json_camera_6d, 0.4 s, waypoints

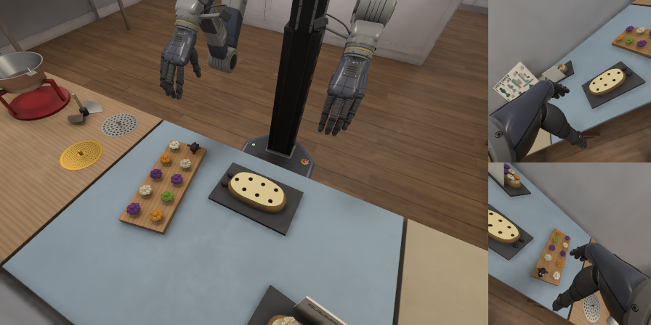R -164 -230 700, -2 63 78, -40 71 -58, 96, tips 15 -12 123, 21 106 124, 4 106 125, -13 107 122, -28 104 102. L 216 -125 613, -2 63 78, 40 -71 58, 96, tips 15 12 123, 21 -106 124, 4 -106 125, -13 -107 122, -28 -104 102. Base. Camera 663, 2 -63 -78
{"right": {"position": [-0.164, -0.230, 0.700], "rotation": [0.915, 0.327, -0.237, -0.403, 0.708, -0.581], "gripper": 0.096, "thumb": [0.015, -0.012, 0.123], "index": [0.021, 0.106, 0.124], "middle": [0.004, 0.106, 0.125], "ring": [-0.013, 0.107, 0.122], "little": [-0.028, 0.104, 0.102]}, "left": {"position": [0.216, -0.125, 0.613], "rotation": [-0.915, -0.327, 0.237, 0.403, -0.708, 0.581], "gripper": 0.096, "thumb": [0.015, 0.012, 0.123], "index": [0.021, -0.106, 0.124], "middle": [0.004, -0.106, 0.125], "ring": [-0.013, -0.107, 0.122], "little": [-0.028, -0.104, 0.102]}, "base": [0.000, 0.000, 0.000]}

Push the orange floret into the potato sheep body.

{"right": {"position": [-0.164, -0.229, 0.700], "rotation": [0.915, 0.326, -0.238, -0.403, 0.707, -0.581], "gripper": 0.096, "thumb": [0.015, -0.012, 0.123], "index": [0.021, 0.106, 0.124], "middle": [0.004, 0.106, 0.125], "ring": [-0.013, 0.107, 0.122], "little": [-0.028, 0.104, 0.102]}, "left": {"position": [0.216, -0.125, 0.613], "rotation": [-0.915, -0.326, 0.237, 0.403, -0.707, 0.581], "gripper": 0.096, "thumb": [0.015, 0.012, 0.123], "index": [0.021, -0.106, 0.124], "middle": [0.004, -0.106, 0.125], "ring": [-0.013, -0.107, 0.122], "little": [-0.028, -0.104, 0.102]}, "base": [0.050, 0.079, -0.039]}
